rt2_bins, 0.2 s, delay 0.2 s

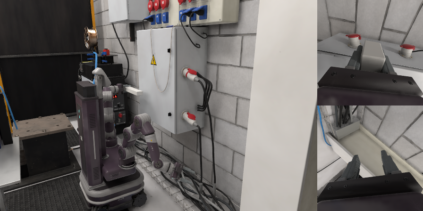R 313 -610 448, 74 -52 -42, 65 41 64, 56. L 388 433 817, 100 0 -6, 6 0 100, 40. Camera -475 -1574 1271, 49 83 -28, 86 -51 -2

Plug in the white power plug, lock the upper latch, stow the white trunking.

0 128 128 128 128 128 128 103 128 125 89 128 141 128 173
